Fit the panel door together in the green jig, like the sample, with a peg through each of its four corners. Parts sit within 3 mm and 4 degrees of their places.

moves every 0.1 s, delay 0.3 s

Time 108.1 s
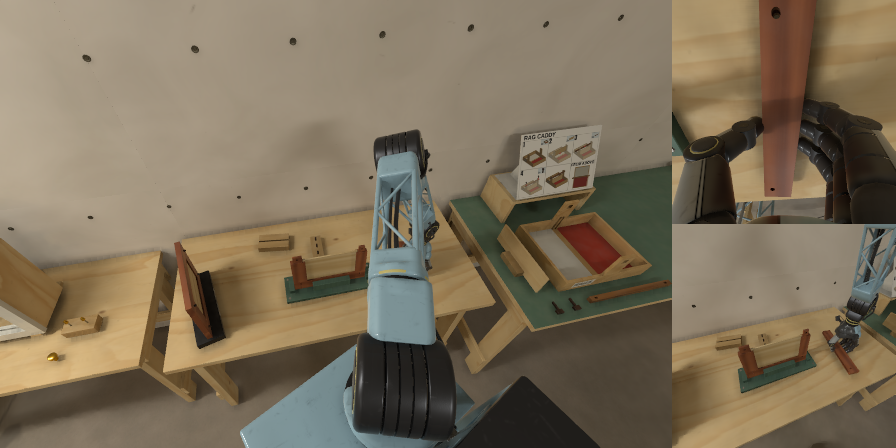C548 R580784444501600500600499507045t500462676i530530678m500529678r470529678e537613408

R500493499
hold
hold
hold
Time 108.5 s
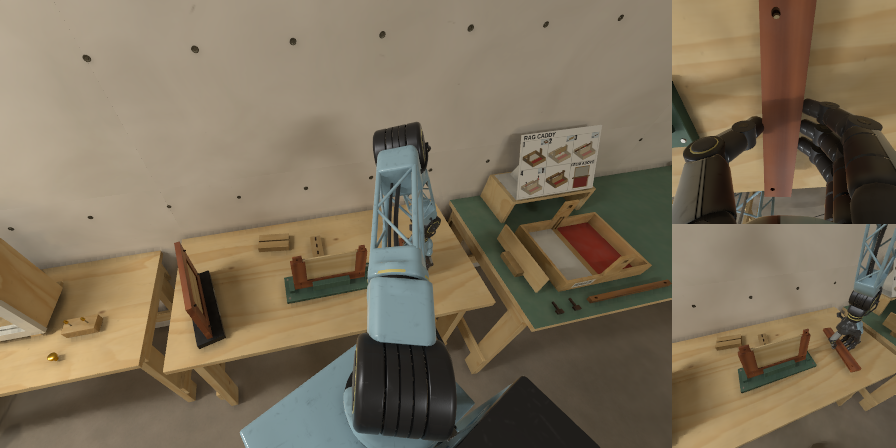C548 R580778444501600500600499507045t500462676i530530678m500529678r470529678e536608408

R500494500501501500500
R500487500503501501500
R500479499506502501500
R501476498508502501500
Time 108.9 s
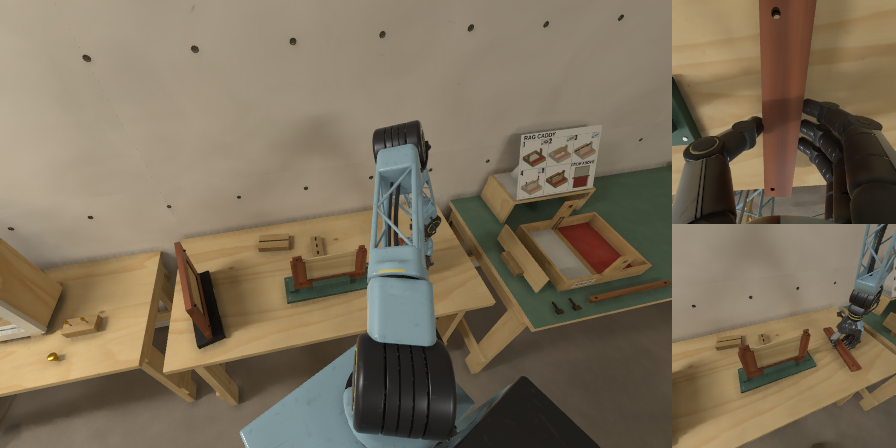C548 R580778444501600500600499507045t500462676i530530678m500529678r470529678e536608408

R501476499510503500500e537464484
R501480498510504500500
R500487498509504500500
R501491499507503500500
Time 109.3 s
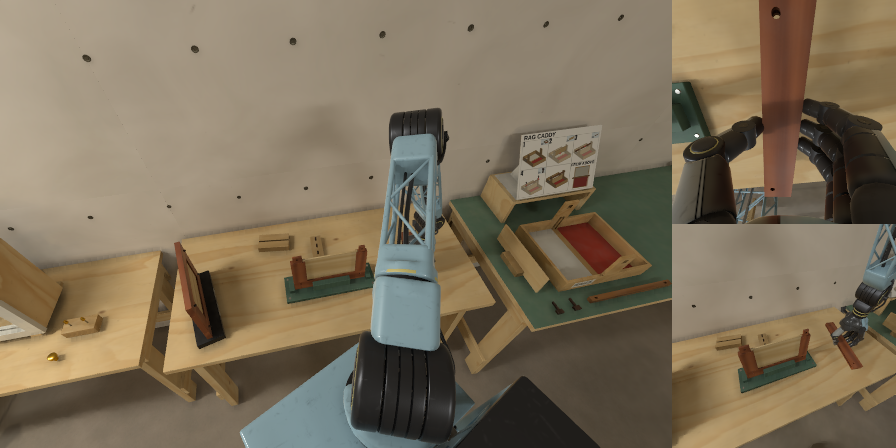C548 R580769444500600509600500504045t500462676i530530678m500529678r470529678e543597405

R500495499505502500500
R499495499505502500500
R499494499506502500500
R502493499507502500500
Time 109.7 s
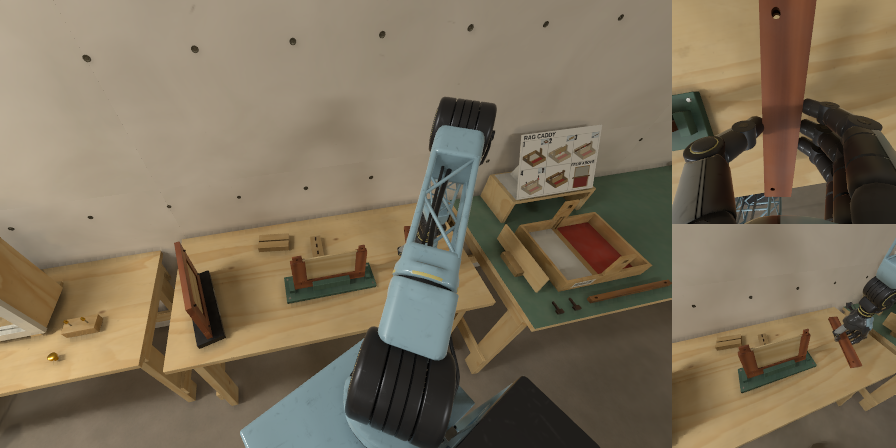C548 R580764444502598520600498499045t500462676i530530678m500529678r470529678e562587397

R502493501507503500500
R501493502507503500500
R501493501509503500500
R502491500511504500500e554521461
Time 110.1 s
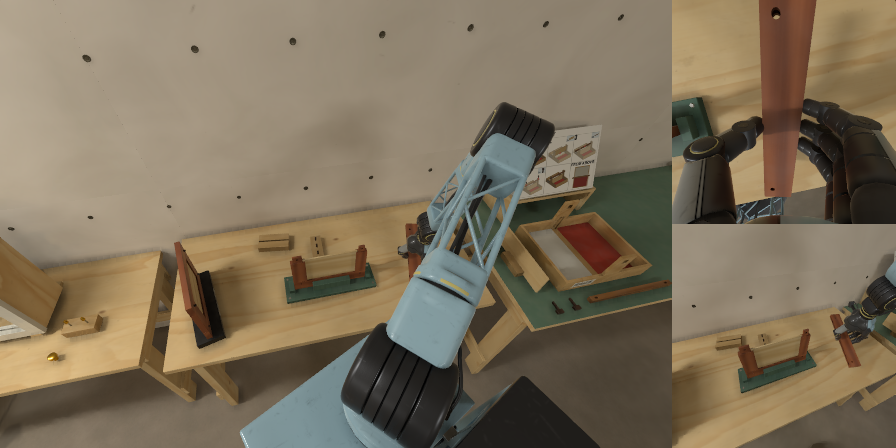C548 R580762444504596528600497496045t500462676i530529678m500529678r470529678e584587386

R503489500514505500500e550523460
R501489501515505499500
R500490501515506499500
R501489501514506499500
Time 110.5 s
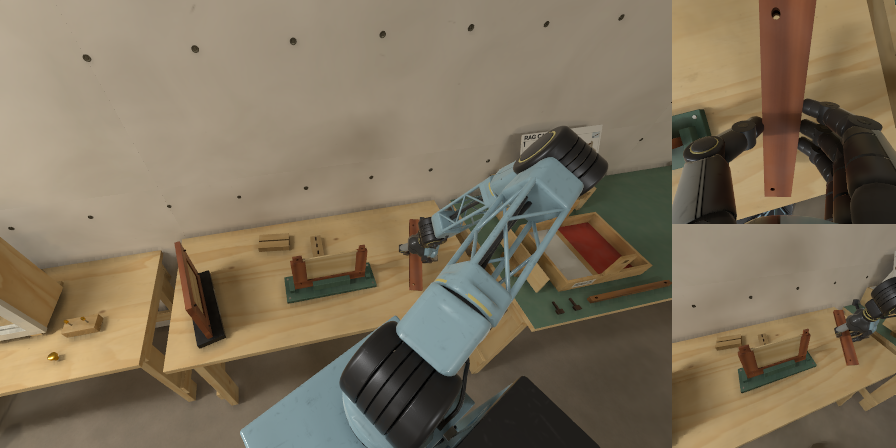C548 R581759445506591540599497490045t500462676i530529678m500529678r470529678e604593373

R501491501514505499500
R500493501515505499500
R500495501515506498500
R501496500514506497500e518543477
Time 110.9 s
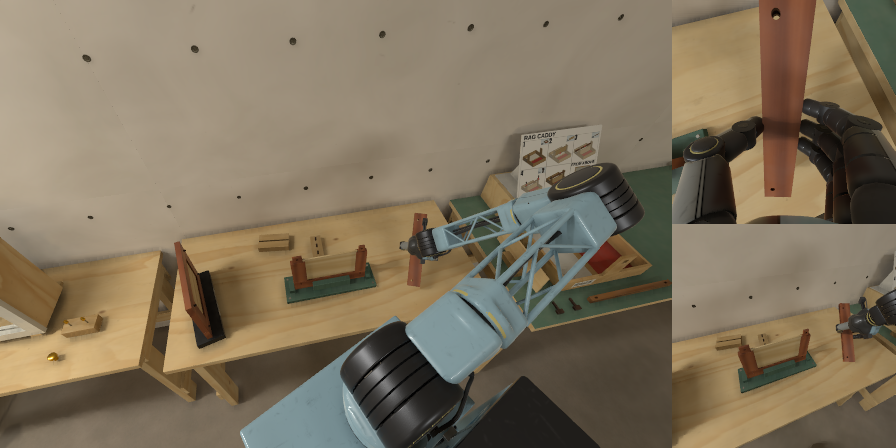C548 R582754446512582556598498481045t500462676i530529678m500529678r470529678e620603358

R501499500513506496500e511538486
R501501500513506495500e503530498
R501501500513506495500
R500503500513506495500e497531504
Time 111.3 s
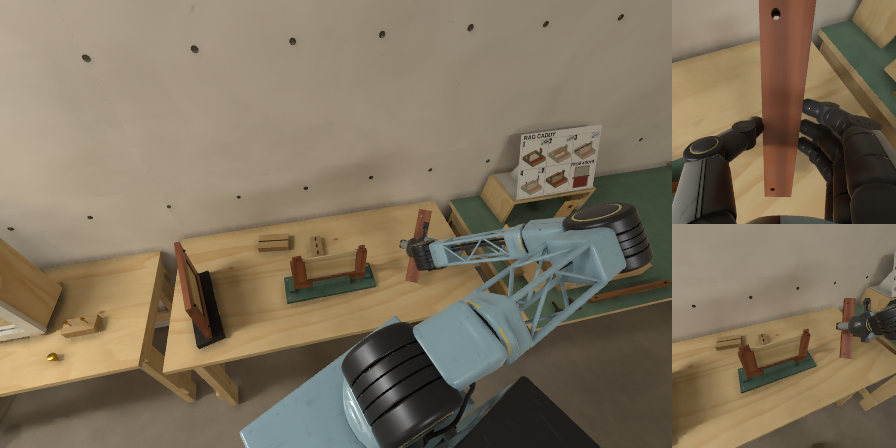C548 R583751447520569569596499473045t500462676i530529678m500529678r470529678e629617348

R501501500513506495500e495529506
R501501501513506494500e491523513
R501501501513506494500e488521517
R501501501513506495500
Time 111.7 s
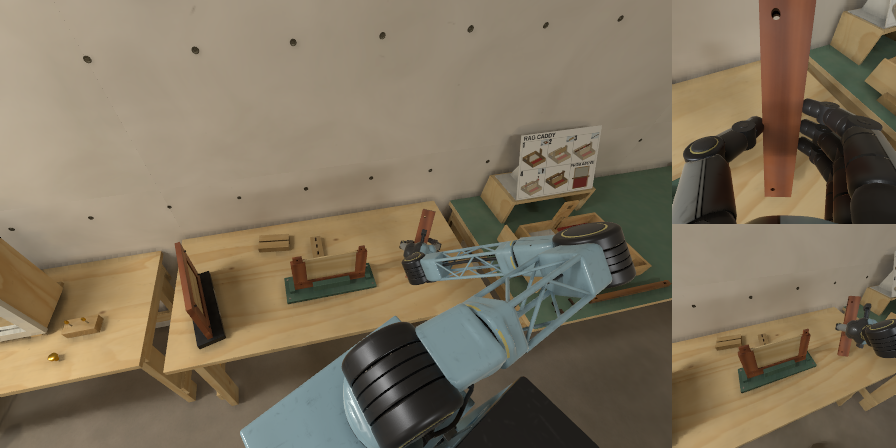C548 R584751448531554578594498465045t500462676i530529678m500529678r470529678e630630347

R501502500513506495500
R502501500513507495500
R501503501513506494500
R501504501512506494500
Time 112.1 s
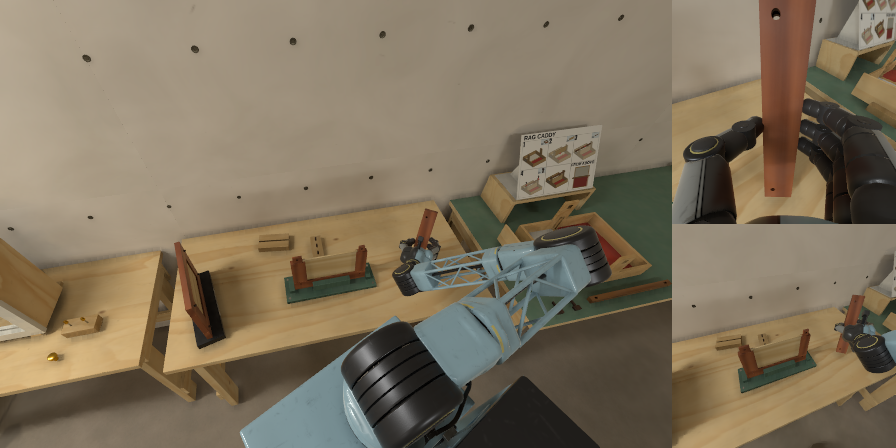C548 R585751448541537584590499457045t500462676i530529678m500529678r470529678e626639352

R500506500512506493500
R500507500512507493500
R498508500511506493500
R498506500509505494500e487532500
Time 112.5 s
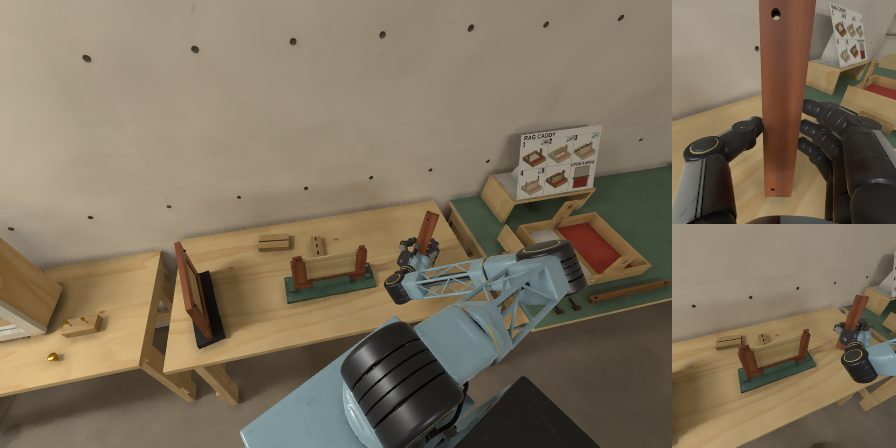C548 R586751449550519584586500449044t500462676i530529678m500529678r470529678e623653354

R500504499506503496500e493526495
R501502499503502498500
hold
hold
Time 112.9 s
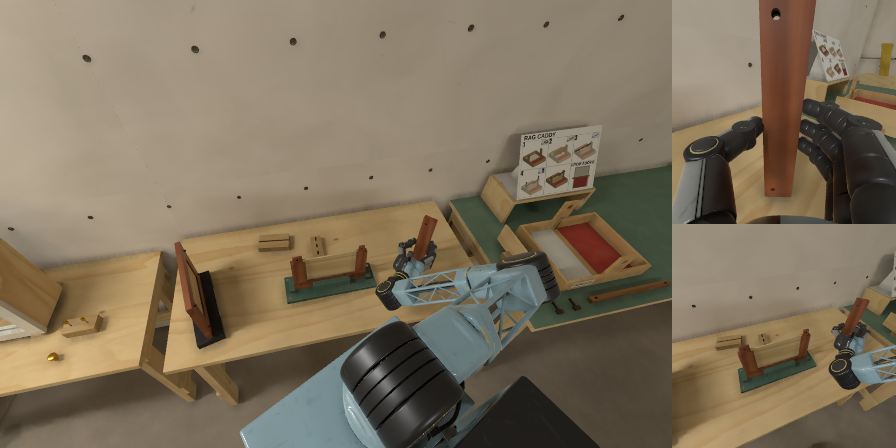C548 R586754449558502582582500442044t500462676i530529678m500529678r470529678e616666356

hold
hold
R499500500
R499501500
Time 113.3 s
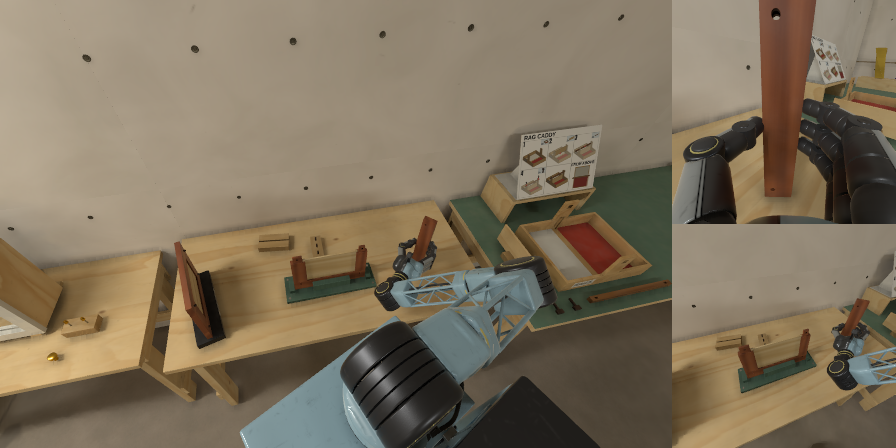C548 R586754449558500581581500442044t500462676i530529678m500529678r470529678e616670355

hold
R500502500
hold
R499502500
R499502500
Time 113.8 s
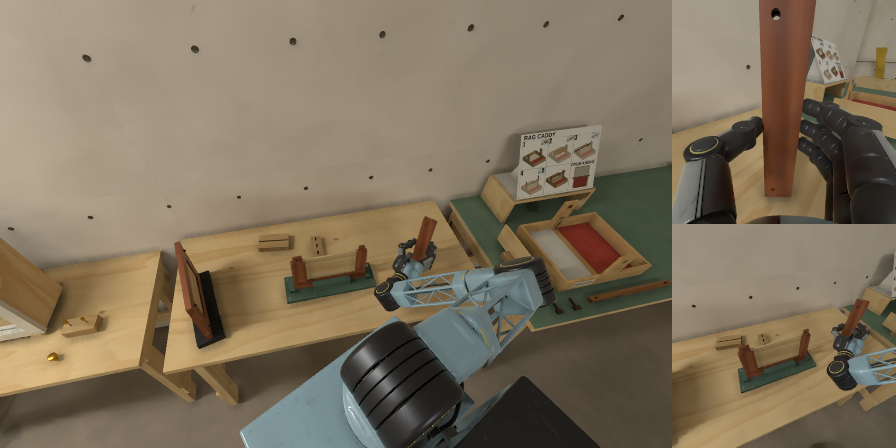C548 R586755449558500581581500442044t500462676i530529678m500529678r470529678e615670355

R500502500
R500500500
hold
hold
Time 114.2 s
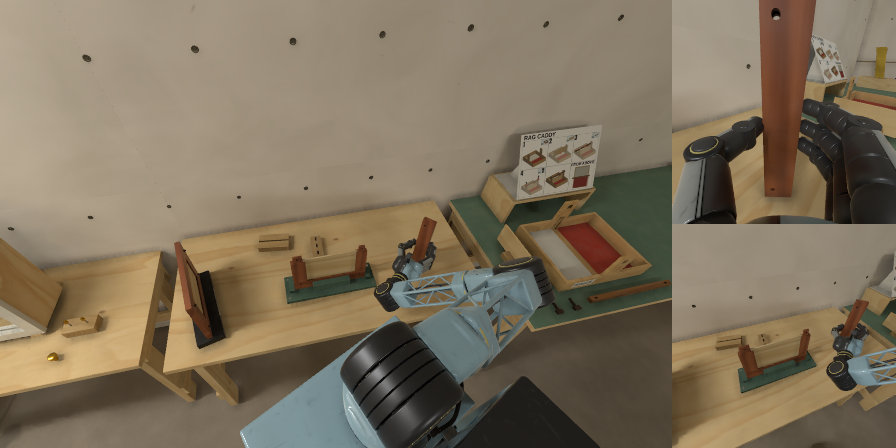C548 R586755449558500581581500442044t500462676i530529678m500529678r470529678e615671355

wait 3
Rt500517496i500491498m500490497r500490497
Rt500507499i500497499m500496499r500496499
Rt500499500i500501500m500501500r500501500
hold
Rt500499500i500501500m500501500r500501500
Ri500501500m500501500r500501500
Rt500498500i500503500m500503500r500503500
Rt500494500i500508500m500508500r500508500
Rt500489500i500512500m500512500r500512500
Rt500488500i500513500m500514500r500514500
Ri500511500m500511500r500511500
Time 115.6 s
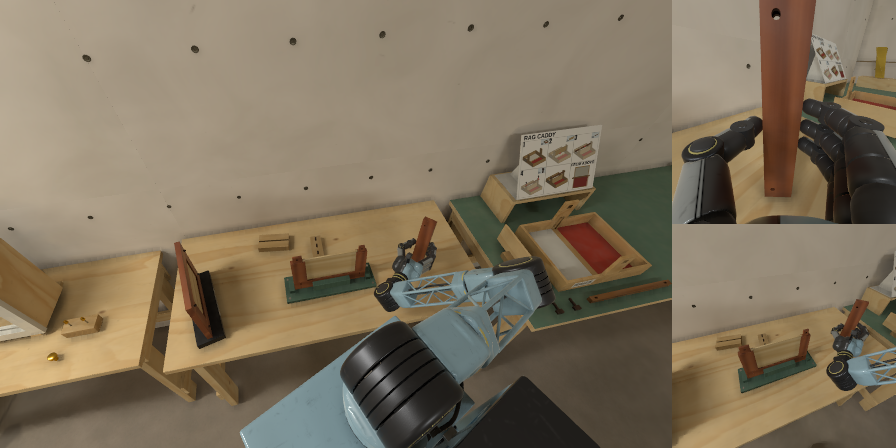C548 R586755449558500581581500442050t500459676i530532678m500532678r470532678e615670355

Rt500495500
Rt500499500
Rt500501500
hold
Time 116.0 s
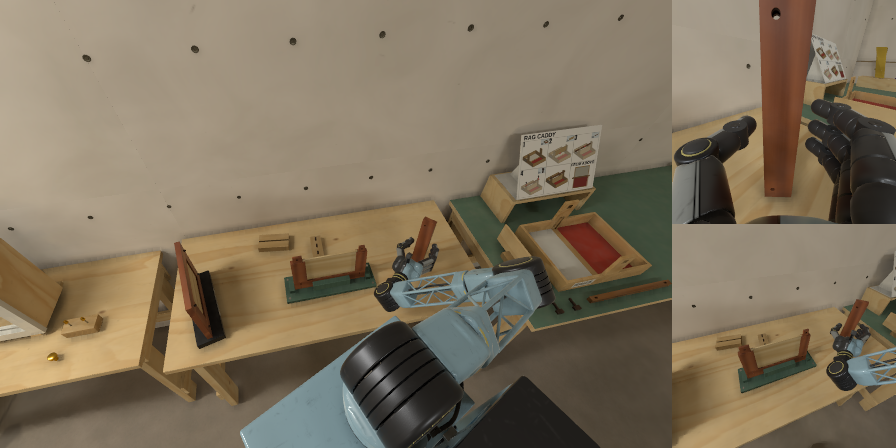C548 R586755449558500581581500442074t500449676i530545678m500546678r470546678e615671355

hold
Rt500501500
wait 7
R496500496
R493500491
R489500485
R489499482
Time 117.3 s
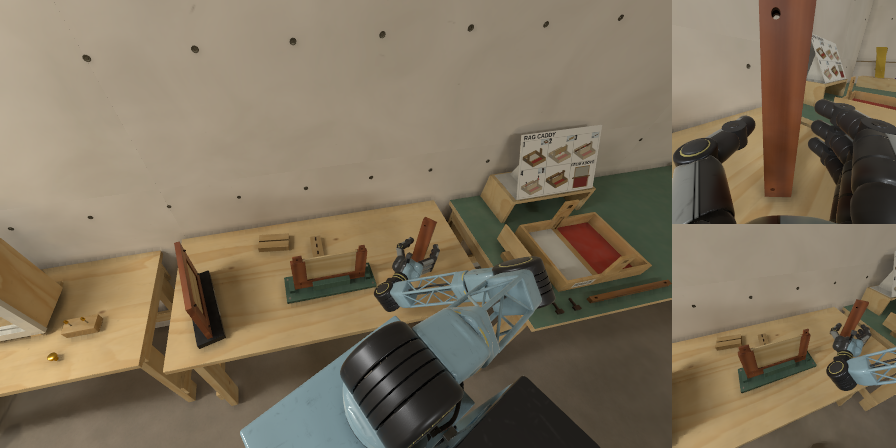C548 R586755449558500581581500442077t500448676i530548678m500548678r470548678e615671355

R490500481500497500500
R493500481501494500500
R496500483501490500500
R499499485500487499500
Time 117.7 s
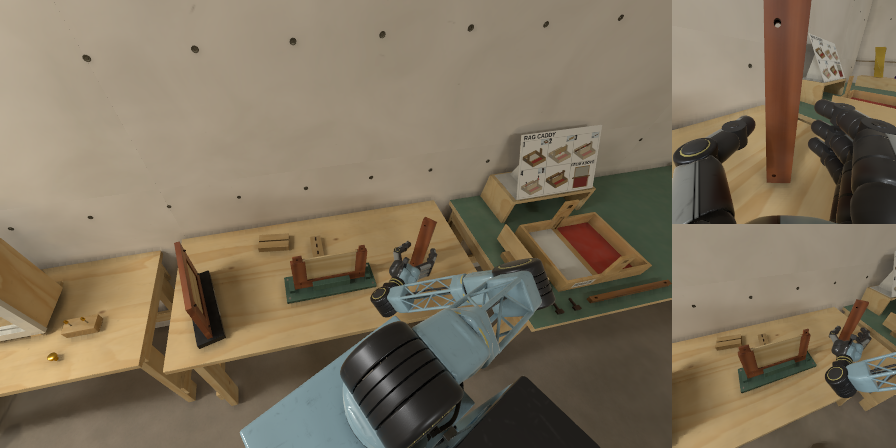C548 R582755442558501581581500442077t500448676i530548678m500548678r470548678e615671354

R503499487500485499500
R505500487500485500500
R506500489500485500500
R507500491500484500500
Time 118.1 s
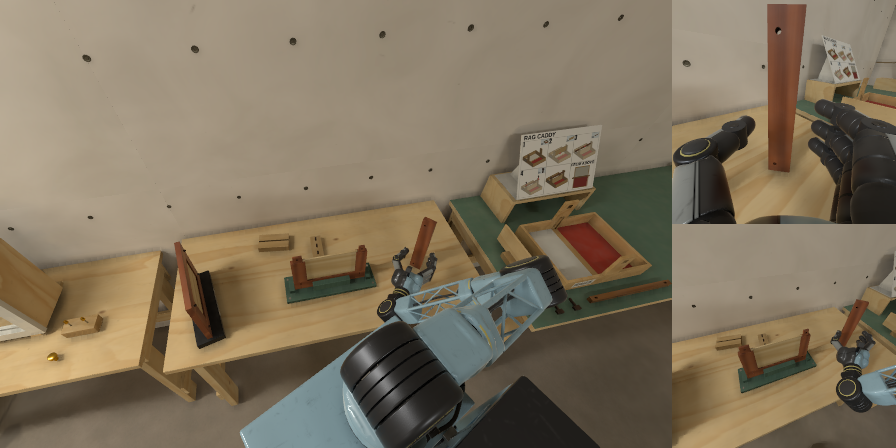C548 R580755436545500589589500455077t500448676i530549678m500548678r470548678e618667353

R509500493500484500500
R511500495500485500500
R513500496500485500500
R513500497500484500500e506480498
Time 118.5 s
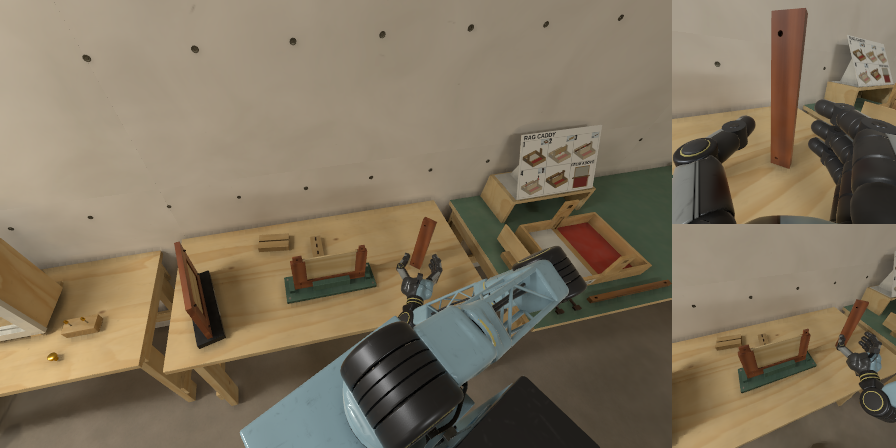C548 R582755432524500597597500476077t500448676i530549678m500548678r470548678e623657352

R514499498500484500500
R514500497499485500500
R514500498499485500500
R514500500500485500500
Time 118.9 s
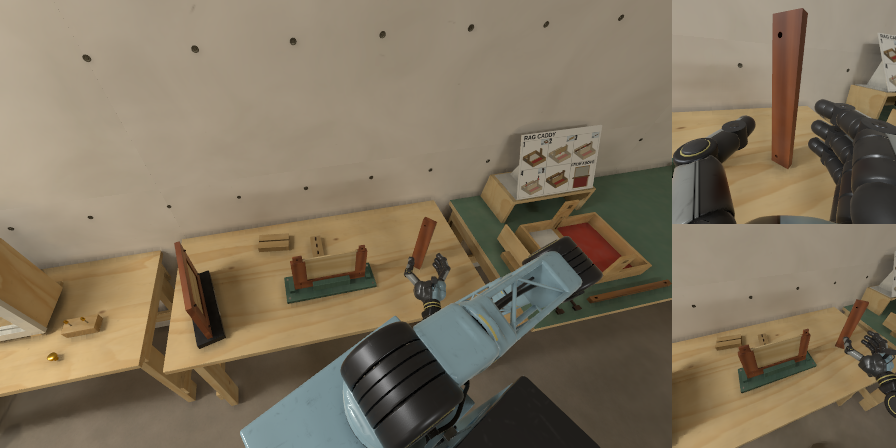C548 R586755430502500600600500498077t500448676i530549678m500549678r470548678e625649351

R513500502500484500500
R512500504500484499500
R511499506500485499500
R511499507500485500500
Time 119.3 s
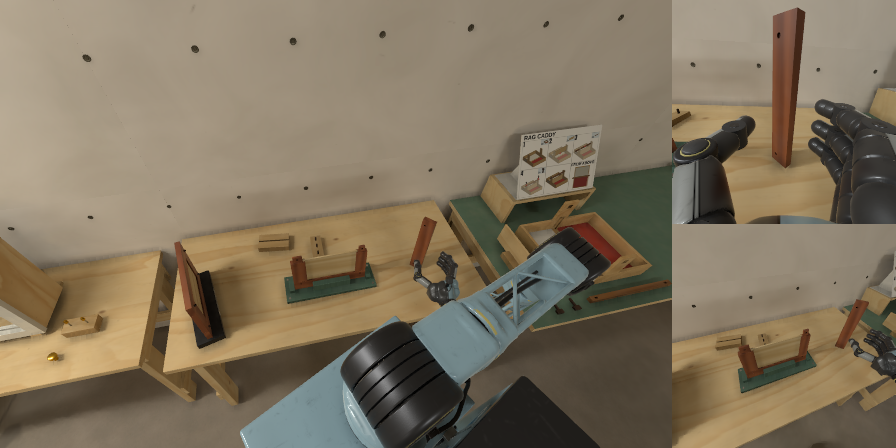C548 R592755430481500598598500519077t500448676i530549678m500549678r470548678e626642352

R511500507500485500500
R511500507500485500500
R510500507500485500500
R509500509500485500500
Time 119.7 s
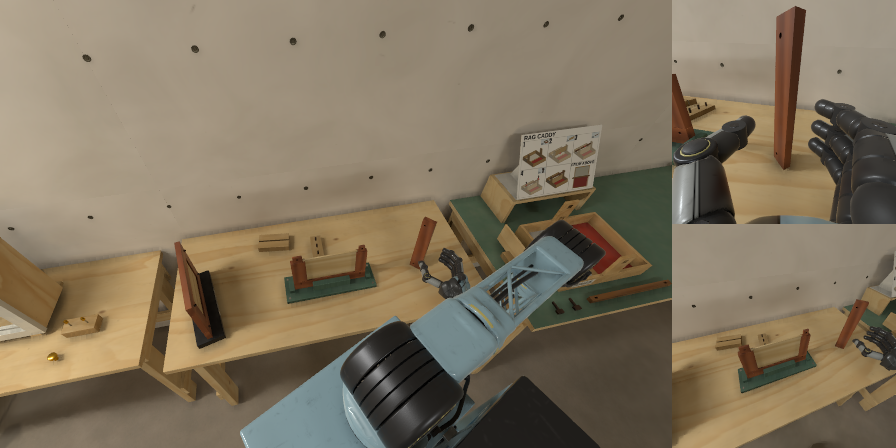C548 R596755432459500591591500541077t500448676i530549678m500549678r470548678e624640356

R507500511500485500500
R506500512500485500500
R504500514500485500500
R503500516500486500500
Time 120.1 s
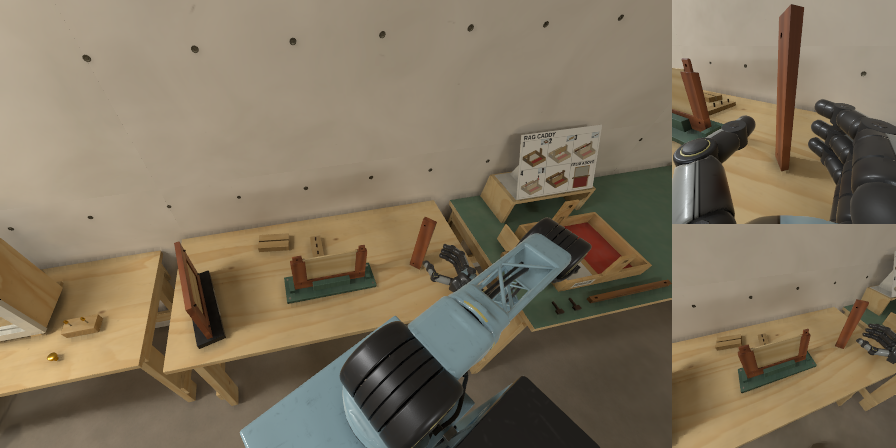C548 R600755435441500580580500559077t500448676i530549678m500549678r470548678e620643360

R501500514500489500500
R501499510500492500500
hold
hold
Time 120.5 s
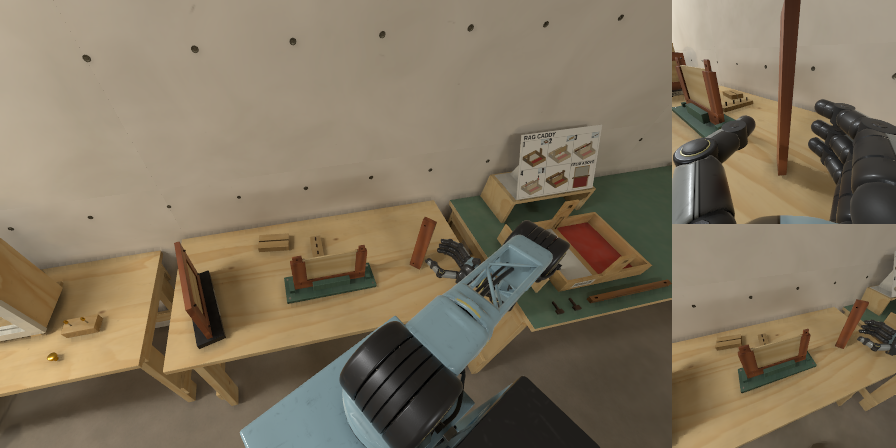C548 R601756440425500566566500575077t500448676i530549678m500549678r470548678e615650364

hold
hold
hold
R497500502t500503500i500496500m500496500r500496500
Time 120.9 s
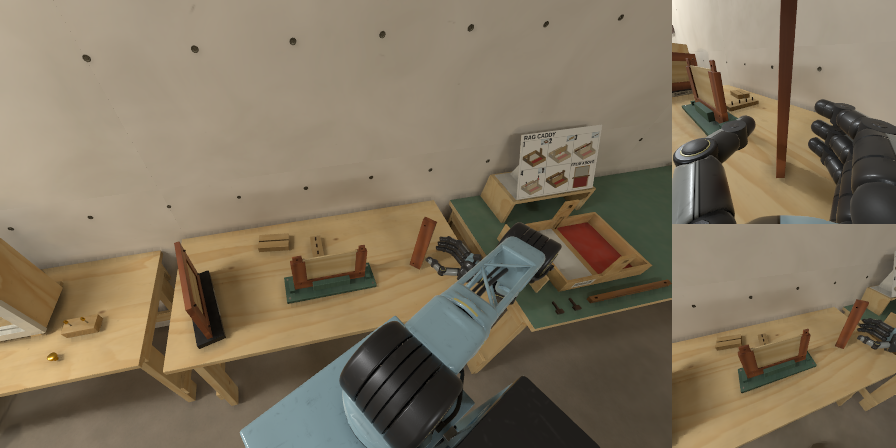C548 R601755442421500562562500579077t500448676i530549678m500549678r470548678e613653366

R494500505t500507500i500493500m500493500r500493500
R490500508t500510500i500490500m500490500r500490500e498500502
R488500510t500512500i500489500m500489500r500489500
R487500510t500512500i500488500m500489500r500489500
R486501511500499499500t500506500i500495500m500494500r500494500
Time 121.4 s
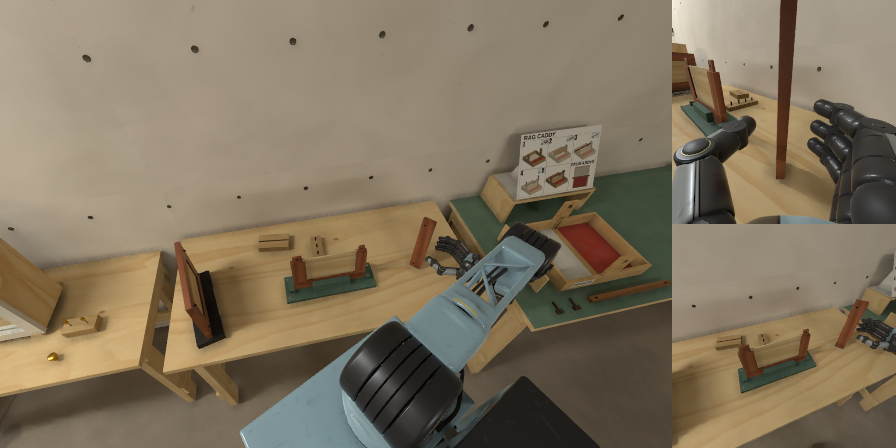C548 R600756443422500562562500578073t500450676i530546678m500546678r470546678e613653366

R485501511t500505500i500495500m500495500r500495500
R485500511i500499500m500498500r500498500
R488500508t500506498i500497499m500497499r500496499
R492500506t500503500i500499500m500499500r500499500
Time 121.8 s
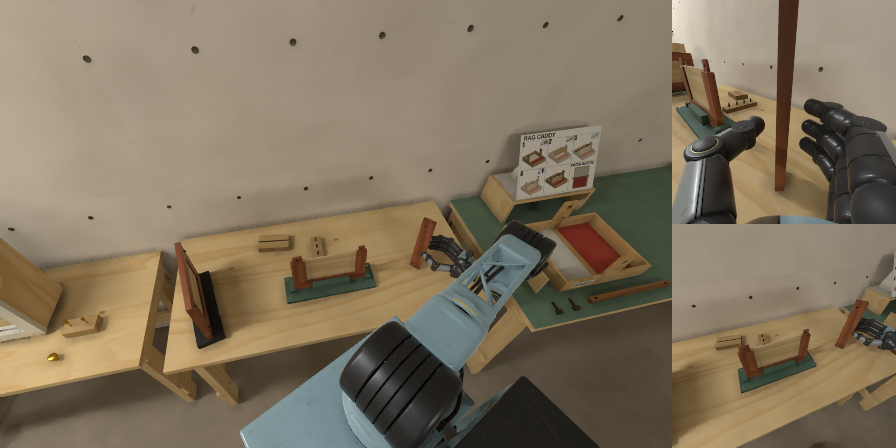C548 R595756447421500562562500579049t500462676i530534678m500534678r470534679e611653368

R496500503t500503499i500498499m500498499r500498499
Rt500500501i500500501m500500501r500501500
Rm500501500
Rm500501500r500501500
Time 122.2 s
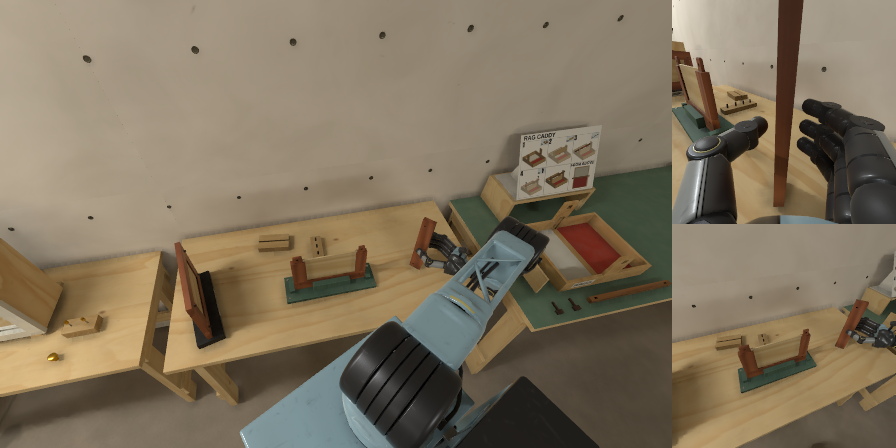C548 R590756451421500561561500579042t500466675i530532678m500531678r470531678e608653371

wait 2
Rt500504499i500495499m500496500r500497500
Rt500506499i500494499m500495500r500495500
Rt500506500i500494500
Ri500495500m500495500r500496500
Rt500504500i500495500m500495500r500496500
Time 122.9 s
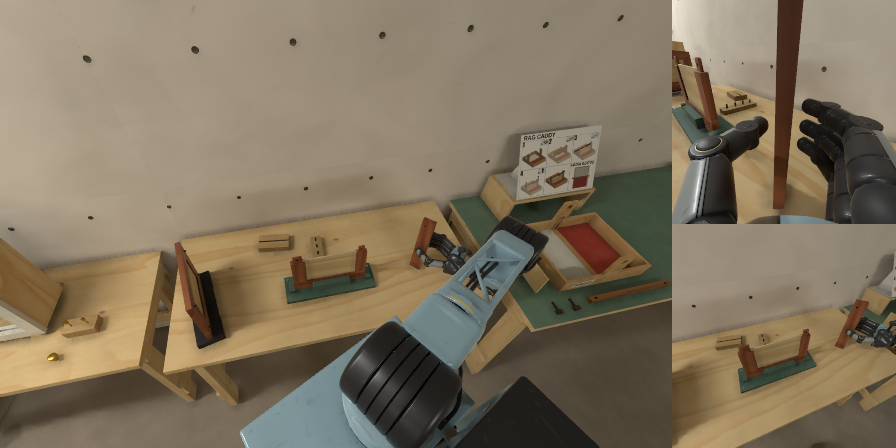C548 R590756451421500561561500579042t500467676i530531678m500531678r470531678e608653371

Rt500505500i500495500r500496500
Rt500505500i500495500m500495500r500496500
Rt500505500i500495500m500495500r500496500
Rt500505500i500495500r500496500
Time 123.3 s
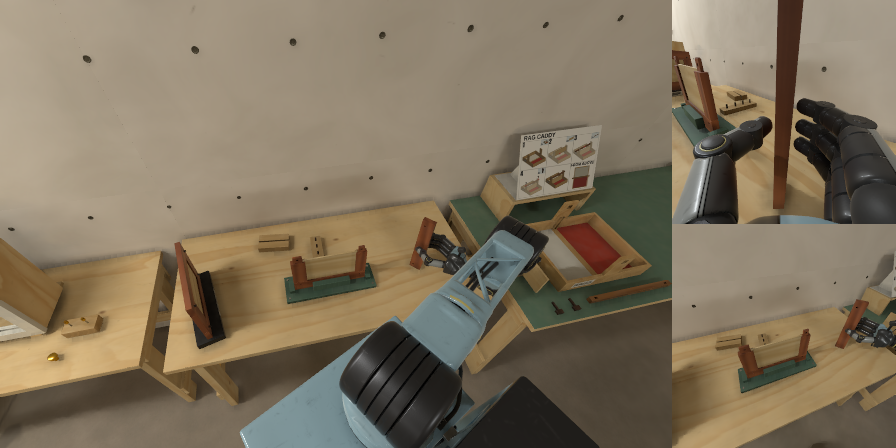C548 R590756451421500561561500579030t500472676i530524678m500525678r470526678e608653371

Rt500505500i500495500m500495500r500496500
Rt500501500i500499500m500495500r500496500
Rt500499500m500495500r500496500
Rm500501500r500496501
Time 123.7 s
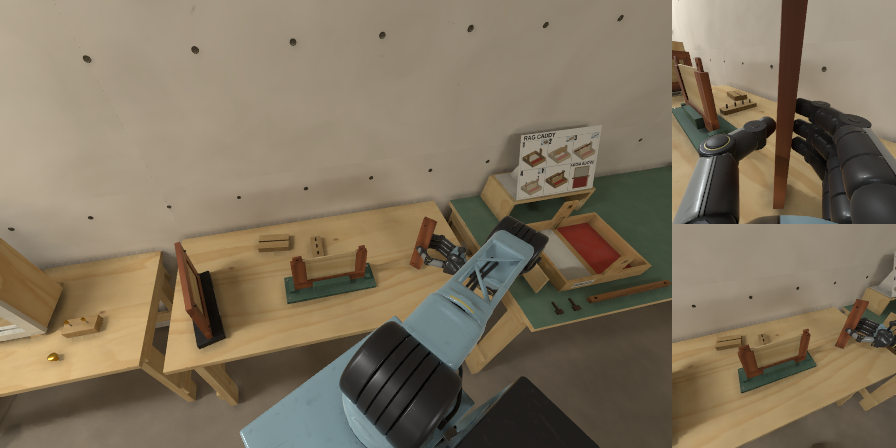C548 R590756451421500561561500579019t500478676i530519678m500520678r470521678e608653371

Rr500495500
Rt500502500i500499500m500499500r500499500
Rt500510497i500496499m500494499r500497498
Rt500517493i500492497m500490497r500493496
Rt500522490i500489495m500488495r500489495
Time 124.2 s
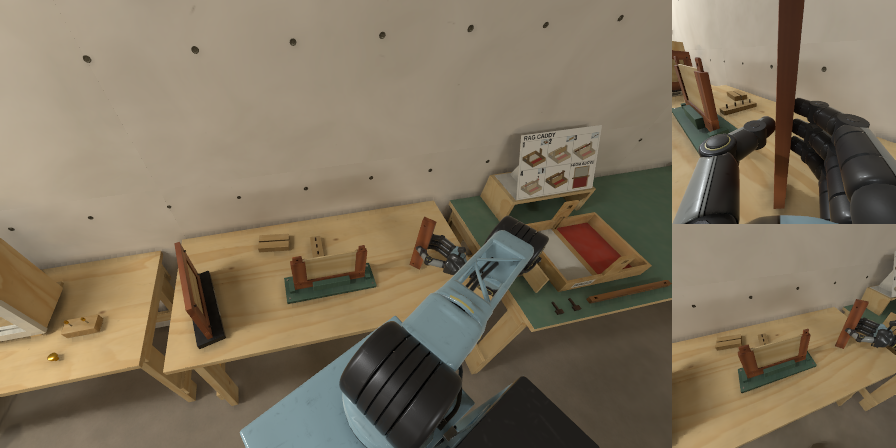C548 R590756451421500561561500579019t500476676i530518678m500518678r470516679e608653371

Ri500489496
Rm500488495r500489496
Rt500520492m500488496
hold
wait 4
